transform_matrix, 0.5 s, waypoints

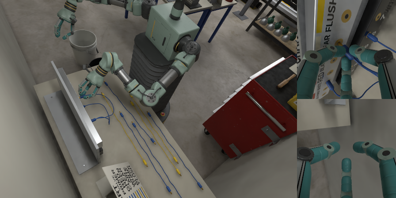R 613 -273 292, 58 26 -77, 74 -56 37, 26, tips 0 -21 147, 18 11 147, -18 11 146. L 650 91 195, 71 11 -69, -42 -72 -55, 10, tips 0 14 146, 9 -5 145, -13 -8 147. Base. Camera 794 625 1018, -45 -35 -83, -80 56 20
right matrix: 0.340 0.737 0.585 0.613 0.785 -0.565 0.256 -0.273 0.518 0.372 -0.770 0.292; gripper: 0.026; thumb: 0.000 -0.021 0.147; index: 0.018 0.011 0.147; middle: -0.018 0.011 0.146
left matrix: 0.559 -0.420 0.714 0.650 -0.685 -0.720 0.112 0.091 0.468 -0.552 -0.691 0.195; gripper: 0.010; thumb: 0.000 0.014 0.146; index: 0.009 -0.005 0.145; middle: -0.013 -0.008 0.147
base: 0.000 0.000 0.000

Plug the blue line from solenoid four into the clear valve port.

right matrix: 0.342 0.736 0.584 0.613 0.784 -0.566 0.255 -0.274 0.518 0.371 -0.770 0.292; gripper: 0.027; index: 0.019 0.011 0.146; middle: -0.019 0.011 0.147
left matrix: 0.560 -0.417 0.716 0.653 -0.684 -0.721 0.115 0.092 0.468 -0.554 -0.689 0.196; gripper: 0.000; thumb: 0.000 0.010 0.144; index: 0.008 -0.005 0.144; middle: -0.010 -0.003 0.145
base: 0.000 -0.001 0.000
